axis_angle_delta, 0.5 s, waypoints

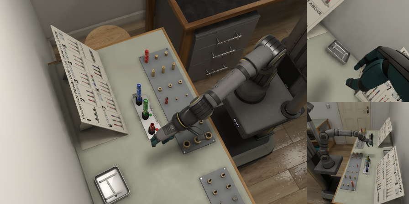R 578 145 1005, 21 0 -98, 98 0 21, 14, tips 13 21 104, 13 58 105, 5 37 62. Base. Camera 776 476 2148, -19 -39 -90, -92 38 3

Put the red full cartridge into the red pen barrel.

position: -16.1 -5.3 -3.4; rotation: 0.03 1.00 -0.01 12.2; gripper: 1.4; thumb: 0.0 0.0 0.0; index: 0.0 0.0 0.0; middle: 0.0 0.0 0.0
base: 0.0 0.0 0.0
